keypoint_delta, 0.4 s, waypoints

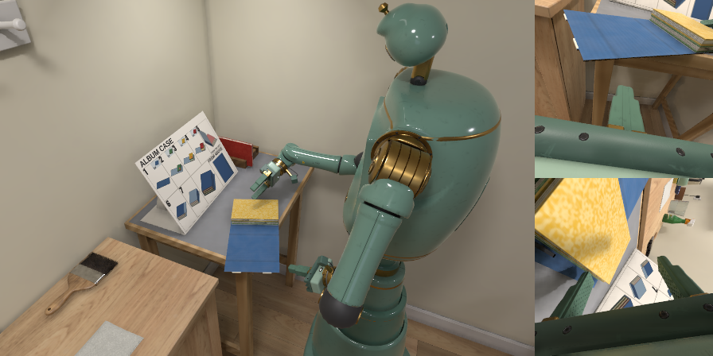R -37 820 1039, -66 41 -63, -1 -85 -53, 87. L 96 916 760, -82 31 49, 51 -1 86, 0. Base. Camera 1733, 1 59 81, 100 -1 0

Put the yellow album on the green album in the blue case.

R500500504499496498499504502 L500500500
